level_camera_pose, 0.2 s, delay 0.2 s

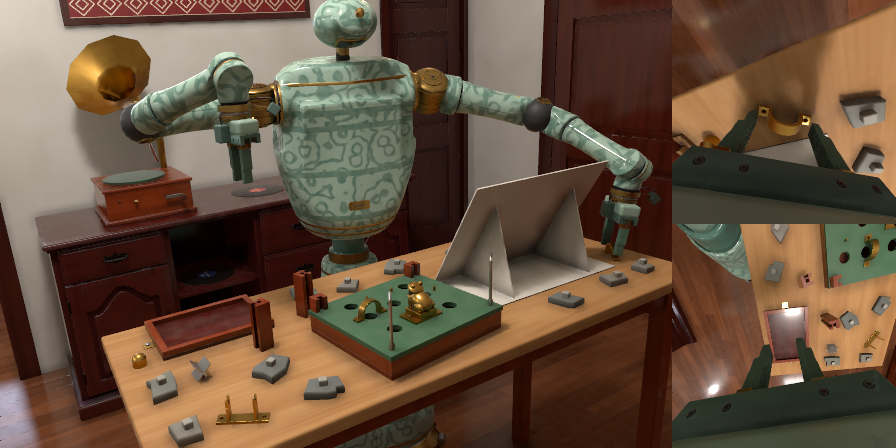R -215 236 1189, 0 100 0, 59 0 -80, 34. L 689 525 1408, -15 99 1, -7 0 -100, 72. Base. Camera 555, -2 29 96, 100 6 0
R446559547500600500559500420034 L672631602485599501493500400072 B500500500

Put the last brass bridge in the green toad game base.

L672632602485599501493500400071
